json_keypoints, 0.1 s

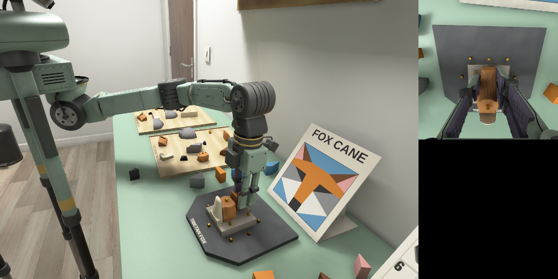R 394 -612 929, 0 0 -100, -31 -95 0, 26. Base. Camera 11 -869 1311, 64 62 -45, 71 -71 2
{"arm": {"points": [394.3, -611.8, 1049.5, 401.5, -589.8, 929.5, 387.1, -633.8, 929.5]}, "base": [0.0, 0.0, 0.000]}

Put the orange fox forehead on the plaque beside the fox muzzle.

{"arm": {"points": [392.4, -610.6, 1043.5, 398.6, -591.6, 923.4, 386.0, -630.0, 923.5]}, "base": [-0.1, 0.0, 0.000]}
